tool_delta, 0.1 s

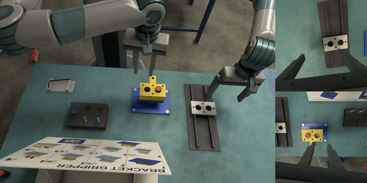R 40 571 427, 0 100 -1, -98 0 19, 42. L 362 673 381, 0 100 0, -100 0 5, 116. Base. Camera 756, 3 86 51, 100 -3 0

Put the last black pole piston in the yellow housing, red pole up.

R530548467499500509500 L500500500 B500500500
